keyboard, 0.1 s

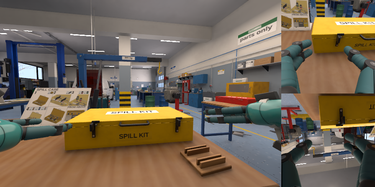R 265 91 314, -26 31 91, -96 -2 -27, 70, tips 0 -44 145, 12 43 146, -12 43 146. L -242 101 245, 0 24 97, 100 1 0, 69, tips 0 44 145, 12 -43 146, -12 -43 146. Base. Head -8 3. Camera 1110, 0 5 100, 100 0 0

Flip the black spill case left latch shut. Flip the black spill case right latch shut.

esc
